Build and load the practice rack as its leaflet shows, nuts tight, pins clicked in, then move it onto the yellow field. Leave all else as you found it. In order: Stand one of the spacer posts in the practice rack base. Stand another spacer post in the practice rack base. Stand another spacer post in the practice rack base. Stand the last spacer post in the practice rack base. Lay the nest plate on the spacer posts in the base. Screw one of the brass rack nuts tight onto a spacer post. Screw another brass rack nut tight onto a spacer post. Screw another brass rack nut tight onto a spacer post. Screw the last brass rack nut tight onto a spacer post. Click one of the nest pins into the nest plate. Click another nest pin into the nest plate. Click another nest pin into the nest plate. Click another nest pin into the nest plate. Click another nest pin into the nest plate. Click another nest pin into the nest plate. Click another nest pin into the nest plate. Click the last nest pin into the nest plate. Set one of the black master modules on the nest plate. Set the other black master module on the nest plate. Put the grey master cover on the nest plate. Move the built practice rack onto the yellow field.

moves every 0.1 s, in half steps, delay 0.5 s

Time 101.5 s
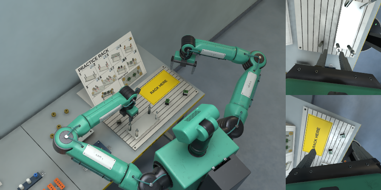C555 R572858543499600500597501475110e662821530 L493876472500600500572500430036e429815404

L416498434e494530400
L418498433e501528404
L418498433
L419498434
L421504438
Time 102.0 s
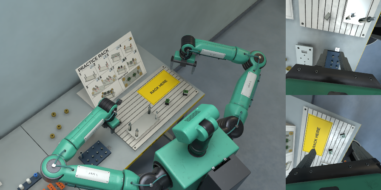C555 R572858543499600500597501475110e662821530 L470876454500600500572500430036e421820375

L434526448
L454548461
L478558480
L494560495
L501552499
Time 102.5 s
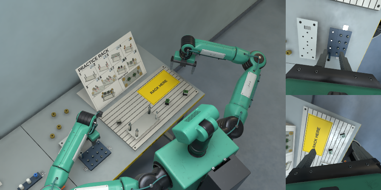C555 R572858543500600500597501475110e662821530 L447876436500600500572500430036e422829347

L501540499
L501522499
L501506499e500492503
Re497494500 Le500492503
hold
